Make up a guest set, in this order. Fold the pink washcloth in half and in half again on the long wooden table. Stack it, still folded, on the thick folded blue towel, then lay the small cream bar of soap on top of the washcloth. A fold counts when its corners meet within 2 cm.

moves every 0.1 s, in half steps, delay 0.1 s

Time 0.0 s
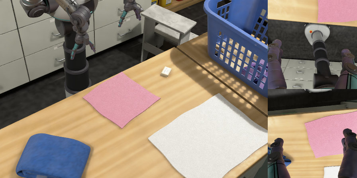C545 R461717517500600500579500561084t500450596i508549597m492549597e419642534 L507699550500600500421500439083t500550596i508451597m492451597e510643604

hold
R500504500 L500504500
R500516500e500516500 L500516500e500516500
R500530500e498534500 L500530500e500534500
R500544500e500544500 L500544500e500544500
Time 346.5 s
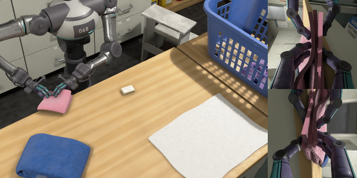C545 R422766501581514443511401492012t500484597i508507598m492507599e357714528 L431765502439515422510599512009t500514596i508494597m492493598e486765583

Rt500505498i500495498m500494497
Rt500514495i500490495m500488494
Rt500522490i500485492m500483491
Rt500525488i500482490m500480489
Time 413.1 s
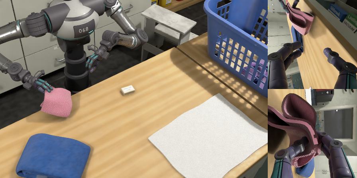C545 R428744490587508451507400495006t500490595i508506599m492507599e350733547 L469745529454544423523590538032t500522596i508479597m492479597e521755598

R505446467496496498500 L562464517517484490500e551432509
R506444463 L562466517517482490500e552424515
R509444457500498502500 L560468518515482492500e547422521
R513444450502498504500 L560472520515482494500e535434526
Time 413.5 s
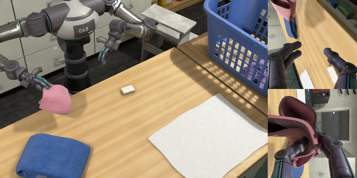C545 R429733482588508453507400497006t500490595i508506599m492507599e351724539 L483738533467556424523583551032t500522596i508479597m492479597e532739601

R516446442502498504500 L563478521517482494500e528446531
R517448434502498502500 L565484525517482494500e524450540
R518456426502502504500 L566490529518482496500
R520464421503506508500 L566494531518482496500e515464549
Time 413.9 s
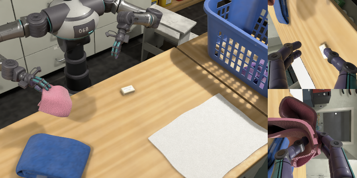C545 R434722466588513454511401494006t500490595i508506599m492507599e357716528 L498735539481568429517573566032t500522596i508479597m492479597e537729609

R518472422505512508500 L562496530516484496500e511464547
R514478424507518507500 L557496528516484498500
R516484422507522509500 L557496528516484498500
R519488417507524511500 L560496532514482498500
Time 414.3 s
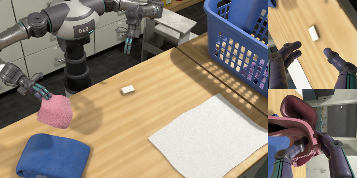C545 R437718451581519445516402489006t500490595i508506599m492507599e367719517 L509734545489575435511566574032t500522596i508479597m492479597e538723618

R521492415507524511500e575516452 L564498533514482498500
R519496417507524509500 L564498535516480498500
R518504424509522507500 L564498535516480498500
R519502432507520507500 L562498538514480498500
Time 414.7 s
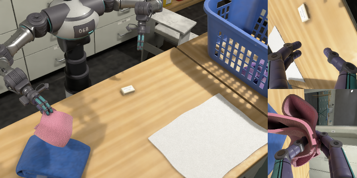C545 R441718433570528434520404480006t500489595i508506599m492506599e383721508 L523734552498582443500557582032t500522596i508479597m492479597e538720626

R518506440505518508500 L562498538514480498500
R516508446505516506500 L562498538514480500500e496496523
R510506463504512504500 L545498529510484499500e496504515
R504502483 L522500514506492499500e501500506
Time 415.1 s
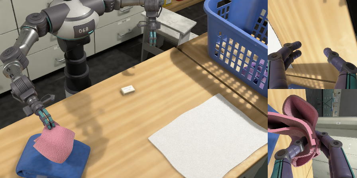C545 R444719422561534428521406474006t500489595i508505598m492506599e399717504 L535734560506587451489550586032t500522596i508479597m492479597e538719631

Le500498500
hold
L498498500
hold
hold
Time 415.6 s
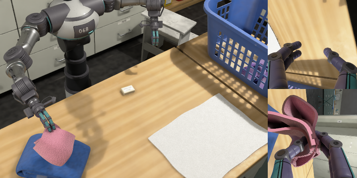C545 R444719422560534428521406474006t500489595i508505598m492506599e400717504 L536734560506587452488549587032t500522596i508479597m492479597e538719631

R514522502
R528544503
R527556505
R519556508
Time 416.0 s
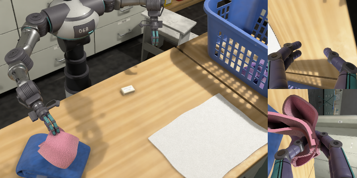C545 R449728423560534428521406474006t500489595i508505598m492506599e400721504 L536734560506587452488549587032t500522596i508479597m492479597e538719631

R507552511500498500500
R499546512500496502500
R485534512502494502500e479524508
R473524513
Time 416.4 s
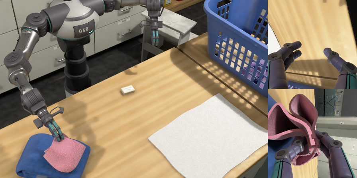C545 R449737425562535430523406474006t500489596i508505598m492506599e397726504 L536734560506587452488549587032t500522596i508479597m492479597e538719631

R464520516502496502500
R462518518502494502500
R464518518502494502500
R466520520502494502500
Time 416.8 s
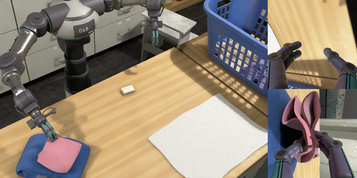C545 R440742429564537433525407473006t500489596i508505598m492506599e388728507 L536734560506587452488549587032t500522596i508479597m492479597e538719632

R470520521502494502500
R474518521
R478516520500496500500
R480514520
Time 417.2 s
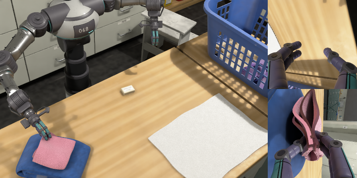C545 R435745433566537435526407473006t500489596i508505598m492506599e381729510 L536734560506587452488549587032t500522596i508479597m492479597e538719632

R487508513
hold
hold
hold
R500500500t500520489i500482490m500481489
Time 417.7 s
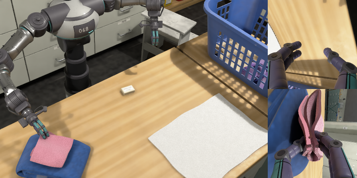C545 R434746434566537435526407474006t500488596i508505598m492506599e378728511 L536734560506587452488549587032t500522596i508479597m492479597e538719632

Rt500509496i500495496m500494495
Rt500494500i500511499m500510498
Rt500489500i500516498m500515498
Rt500489500i500515498m500514498
Rt500492500
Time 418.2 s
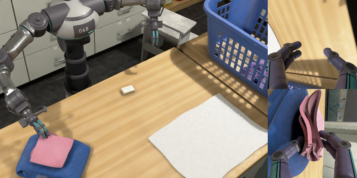C545 R434746434566537435527407474028t500479596i508519597m492518597e378729511 L536734560506587452488549587032t500522596i508479597m492479597e538719632

Rt500497500i500504500m500504500
Rt500500501i500500501
Rt500501500i500499500
Rm500499500
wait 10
R497498506
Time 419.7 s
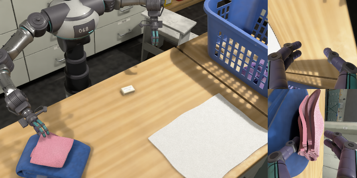C545 R434746434566537435527407474034t500477596i508522596m492522597e378729511 L536734560506587452488549587032t500522596i508479597m492479597e538719632

R494500515
R492500517
R494500515
R494500515
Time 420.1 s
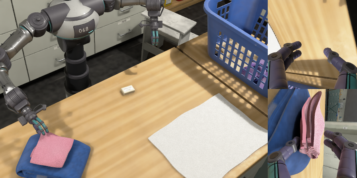C545 R432746438566537435527407474034t500477596i508522596m492522597e375727512 L536734560506587452488549587032t500522596i508479597m492479597e538719632

R492500515
R492498515
R490498517
R490498519
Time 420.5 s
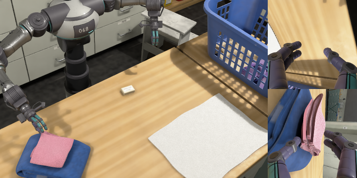C545 R431746441566537435527407474034t500477596i508522596m492522597e371725515 L536734560506587452488549587032t500522596i508479597m492479597e538719632

R488498519
R488496519
R488496519
R491496513
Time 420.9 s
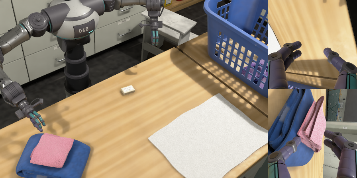C545 R428746445566537435526407474034t500477596i508522596m492522597e367723517 L536734560506587452488549587032t500522596i508479597m492479597e538719632

hold
hold
hold
R509480487509498511500
R515464474518500520500
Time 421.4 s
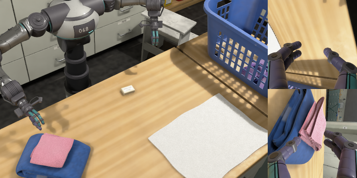C545 R428745445566539436527408473034t500477596i508522596m492522597e368723517 L536734560506587452488549587032t500522596i508479597m492479597e538719632

R518464466522500522500e556512462
R522474461520500520500e568510460
R524486463518500516500
R524492465514500515500
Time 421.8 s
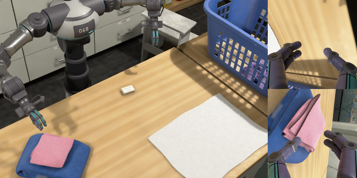C545 R432739438559557443541418460034t500477596i508522596m492522597e382724509 L536734560507587452488549587032t500522596i508479597m492479597e538719631

R521502470509500511500
R516508476
R508512485502502502500
R503516494
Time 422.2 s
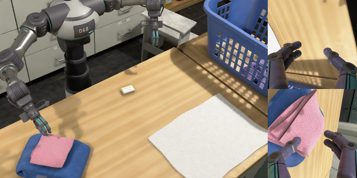C545 R436740432555564447546423455034t500477596i508522596m492522597e392723505 L536734560506587452488549587032t500522596i508479597m492479597e538719632

R500516498500500500500
R500512502
R498506504
R499502506
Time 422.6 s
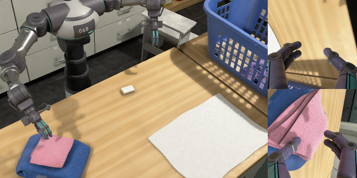C545 R436743432555564447546423455034t500477596i508522596m492522597e391724505 L536734560506587452488549587032t500522596i508479597m492479597e538719632

R497502508
R497502508
R497500506
R499498506
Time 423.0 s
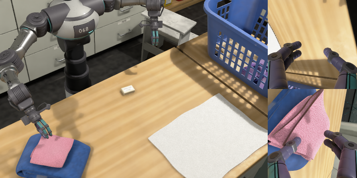C545 R436743433555564447546423455033t500478596i508522596m492522597e389724506 L536734560506587452488549587032t500522596i508479597m492479597e538719631

hold
R498500502
hold
hold
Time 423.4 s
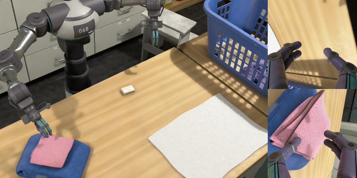C545 R436743434555564447546423455033t500478596i508522596m492522597e388724506 L536734560506587452488549587032t500522596i508479597m492479597e538719631

R500490498
R501484494
R503486490
R502492486
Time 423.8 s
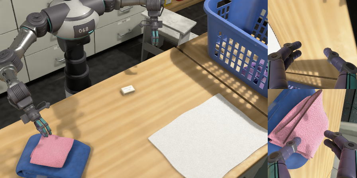C545 R436741433555564447546423455033t500478596i508522596m492522597e390723505 L536734560506587452488549587032t500522596i508479597m492479597e538719631

R501500488
R501506490
R499508494
R500510498
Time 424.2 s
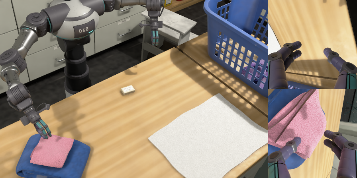C545 R436742430555564447546423455033t500478596i508522596m492522597e394723505 L536734560506587452488549587032t500522596i508479597m492479597e538719632

R500512500
R500510500
hold
hold
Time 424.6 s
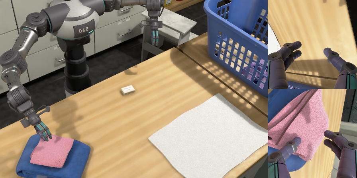C545 R436744430555564447546423455033t500478596i508522596m492522597e394723505 L536734560506587452488549587032t500522596i508479597m492479597e538719632

R498500504
R499500508
R497500508
R497500508
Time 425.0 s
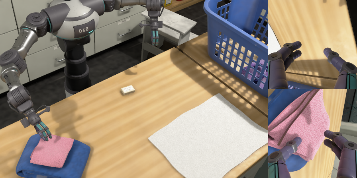C545 R436744431555564447546423455033t500478596i508522596m492522597e391724505 L536734560506587452488549587032t500522596i508479597m492479597e538719632

R499500508
R499500506t500498501
R498500504
hold
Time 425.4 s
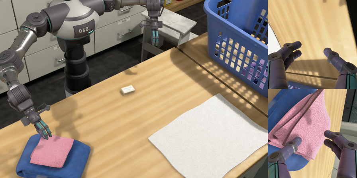C545 R436744432555564447546423455033t500478596i508522596m492522597e390724506 L536734560506587452488549587032t500522596i508479597m492479597e538719631

hold
Rt500498500
R500498500
R500490502
R498482504
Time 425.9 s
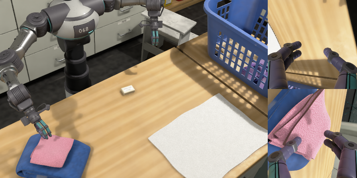C545 R436743433555564447546423455034t500477596i508522596m492522597e389724506 L536734560506587452488549587032t500522596i508479597m492479597e538719631

R496480504t500498500
R495482507498500498500t500500499
R491484513496500496500t500501500
R488486517493500495500
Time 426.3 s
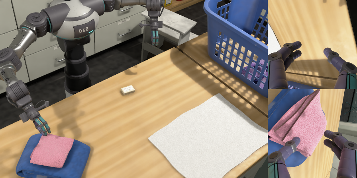C545 R434740434556563446545422456034t500477596i508522596m492522597e386723507 L536734560506587452488549587032t500522596i508479597m492479597e538719631

R484488522491500491500
R479492528489500487500
R477500533489500487500
R478508535487500487500
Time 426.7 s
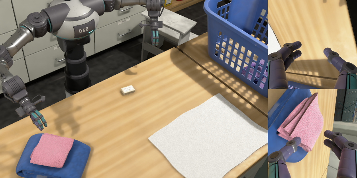C545 R430738441561553441538415463034t500477596i508522596m492522597e375723512 L536734560506587452488549587032t500522596i508479597m492479597e538719632

R479516532487500487500
R483520530489500487500
R490514519
hold
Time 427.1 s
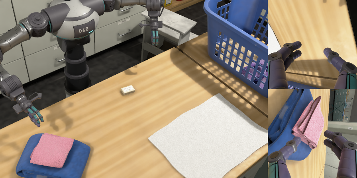C545 R427741446564544437531410469034t500477596i508522596m492522597e367721517 L536734560506587452488549587032t500522596i508479597m492479597e538719632

hold
hold
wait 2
Re498492498
hold
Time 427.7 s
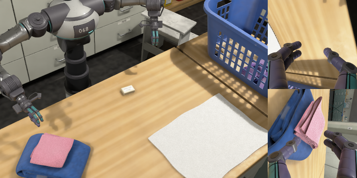C545 R427741446564544437532410469034t500477596i508522596m492522597e367721517 L536733560506587452488549587032t500522596i508479597m492479597e538719632

hold
hold
hold
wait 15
R519490524507506493500t500499500i500501500m500501500
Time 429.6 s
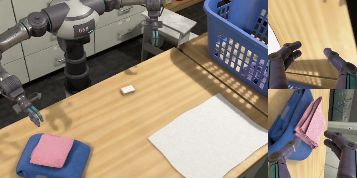C545 R427741446564544437532410469034t500477596i508522596m492522597e367720517 L536734560506587452488549587032t500522596i508479597m492479597e537718632

R537480548517514488500t500495500i500505500m500505500
R547476561523520485500t500492500i500508500m500508500
R549478563524522483500t500489500i500511500m500511500
R551482565526522481500t500489500i500511500m500512500 L500500500
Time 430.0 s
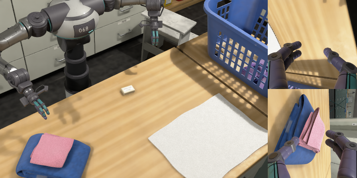C545 R436737457561547436518414453048t500470596i508529597m492529597e366719518 L536734560506587452488549587032t500522596i508479597m492479597e538718632

R553488567526524481500t500488500i500512500m500512500e513464489
R555490564526524481500t500489500i500512500m500512500e522464483 Le500502502
R558492570526528481500t500492500e532472478
R558494568526528481500e544430481
